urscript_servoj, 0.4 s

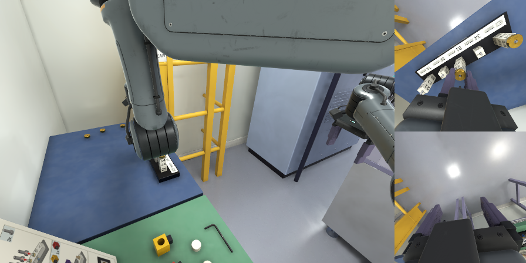R joints -20 8 5 125 32 -108 27, 301 -341 187, 0 0 -100, -87 -50 0, 94. L joints -10 -13 35 112 -32 -98 -95, 313 366 123, 0 0 -100, -100 1 0, 26. Torso joints 658. Base. Camera -324 13 538, 84 20 -50, 25 -97 3
servoj([-0.3422, 0.1453, 0.0902, 2.1783, 0.5588, -1.8913, 0.4749]) # right
rq_move(0) # right
servoj([-0.1723, -0.2218, 0.6115, 1.9624, -0.5615, -1.7179, -1.6641]) # left
rq_move(185) # left
set_torso([0.658])
set_base([0.000, 0.000, 0.0000])

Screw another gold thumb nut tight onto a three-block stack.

servoj([-0.3431, 0.1456, 0.0896, 2.1796, 0.5589, -1.8919, 0.4759]) # right
servoj([-0.1661, -0.2246, 0.6216, 1.9606, -0.5821, -1.7219, -2.3351]) # left
rq_move(255) # left
set_base([0.000, 0.000, -0.0001])
